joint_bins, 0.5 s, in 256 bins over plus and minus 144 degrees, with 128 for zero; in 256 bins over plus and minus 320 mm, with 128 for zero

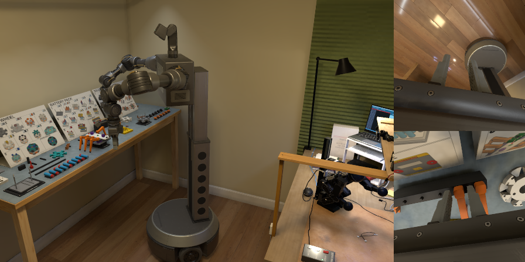R joints 87 59 -122 80 -56 4 -26, 485 -534 83, 0 0 -100, -65 -76 0, 29. L joints 106 52 -123 116 -67 0 -39, 447 371 200, 0 0 -100, -17 -98 0, 34. Torso joints 886. Base. Camera 444 2007 900, -25 -90 -36, -96 26 0

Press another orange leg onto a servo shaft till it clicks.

127 128 128 127 129 128 128 0 128 128 128 128 128 128 128 79 128 128 128 128
